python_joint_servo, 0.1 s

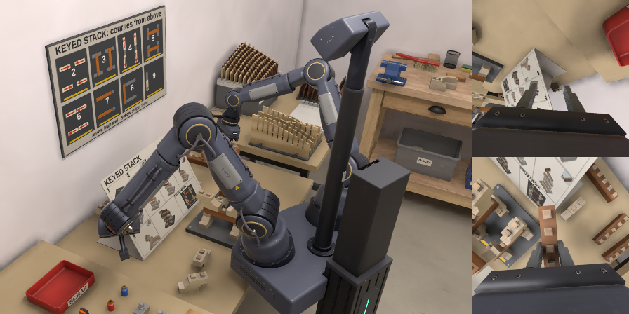R joints -7 44 16 84 -24 55 -44, 533 -43 191, 6 20 -98, 97 -23 1, 29. L joints 37 16 -30 109 53 54 52, 348 483 173, 58 -28 -77, 42 91 -1, 54. Torso joints 533. Base. Camera -668 946 1105, 64 -57 -52, -63 -77 6
right.servo_j([-0.120, 0.764, 0.280, 1.467, -0.426, 0.964, -0.771])
right.gripper.move(0.029)
left.servo_j([0.650, 0.286, -0.531, 1.899, 0.921, 0.936, 0.901])
left.gripper.move(0.054)
torso.move(0.533)
base.move(0.000, 0.000, 0.000)

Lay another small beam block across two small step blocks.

right.servo_j([-0.147, 0.758, 0.321, 1.518, -0.438, 0.969, -0.836])
right.gripper.move(0.000)
